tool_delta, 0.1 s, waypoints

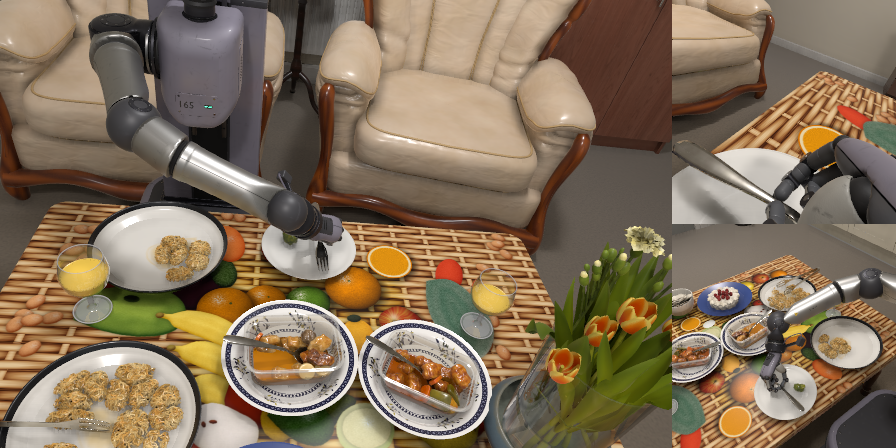R 67 702 799, -13 84 52, 99 6 16, 0, tips 14 30 91, 16 44 92, 5 37 53, -8 36 47. Camera 1202, 9 64 76, 99 -14 0

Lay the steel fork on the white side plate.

R488506520500500500501t501507496i501494497m500500501r500500500
